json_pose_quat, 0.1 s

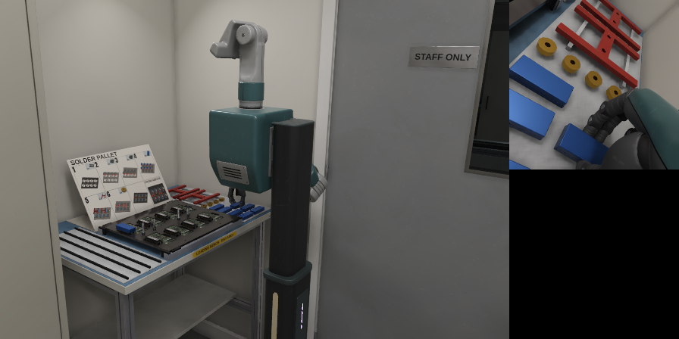R 444 -482 17, 0 0 -100, 100 -7 0, 25, tips 15 27 124, 24 66 126, 6 66 125, -10 40 64, -21 39 58. Base. Camera -653 1017 669, 54 -80 -26, -83 -56 2
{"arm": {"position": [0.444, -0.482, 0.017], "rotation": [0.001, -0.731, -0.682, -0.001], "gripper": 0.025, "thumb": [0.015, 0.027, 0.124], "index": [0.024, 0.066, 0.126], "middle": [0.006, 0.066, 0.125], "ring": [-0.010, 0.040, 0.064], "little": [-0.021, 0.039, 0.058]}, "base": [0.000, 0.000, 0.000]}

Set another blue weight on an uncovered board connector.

{"arm": {"position": [0.444, -0.481, 0.024], "gripper": 0.010, "thumb": [0.016, 0.044, 0.119], "index": [0.023, 0.057, 0.123], "middle": [0.006, 0.057, 0.122], "ring": [-0.010, 0.040, 0.061], "little": [-0.020, 0.039, 0.056]}}
